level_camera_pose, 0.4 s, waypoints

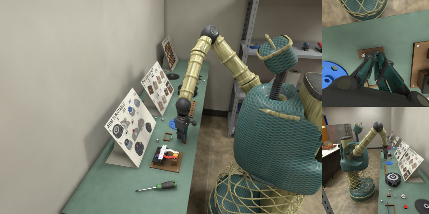R 112 854 1000, 0 100 1, -64 0 -77, 8. Base. Camera 885, -1 53 84, 100 2 0
R528714500500600501436500423008 B500500500

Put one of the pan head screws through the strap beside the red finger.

R528713500500600500436500423000
